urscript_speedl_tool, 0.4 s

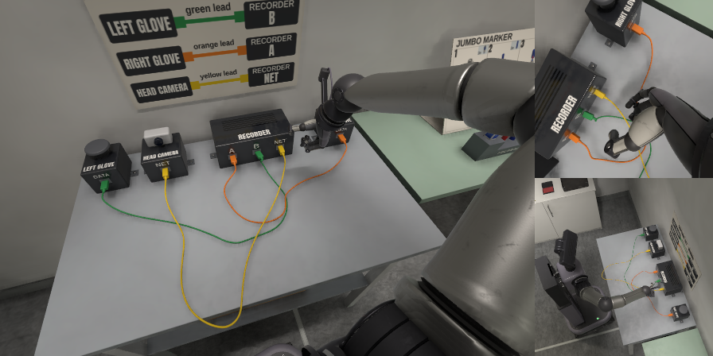R 70 421 485, -81 54 21, 58 80 16, 30, tips 13 10 92, 13 69 93, 5 37 63, -8 33 55. Base. Head -26 50. Camera 570, 0 76 65, 100 0 0

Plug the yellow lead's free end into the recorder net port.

speedl(in_tool([-0.032, -0.108, 0.115, -0.79, 0.08, -0.37]), a=5)
rq_move(192)
set_thumb([0.000, 0.008, 0.000])
set_index([0.003, -0.011, -0.001])
set_middle([0.000, 0.000, -0.002])
set_ring([0.000, 0.003, 0.000])
set_base([0.000, 0.000, 0.000])
set_head([0.00, 0.00])
